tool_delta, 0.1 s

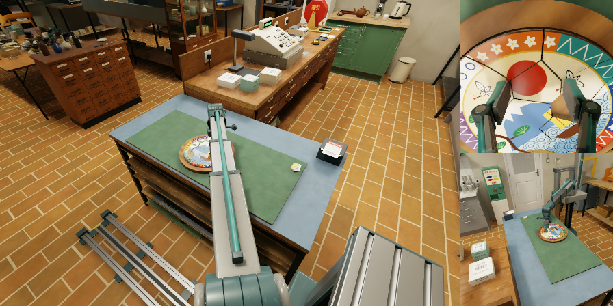R -66 753 863, 1 100 0, 25 0 -97, 66. Base. Camera 1601, 0 68 74, 100 0 0

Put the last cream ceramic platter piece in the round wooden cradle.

R500500494500500500508 B500500500
